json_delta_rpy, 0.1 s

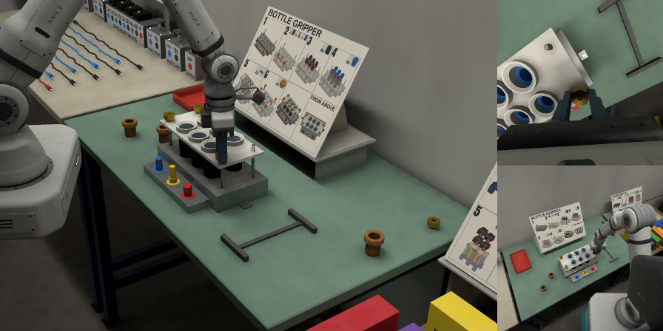R 499 147 965, 0 0 -100, 7 -100 0, 29. Base. Camera 451 -1243 1731, 7 86 -50, 100 -8 1

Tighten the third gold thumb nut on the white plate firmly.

{"arm": {"grip": 0.00}}
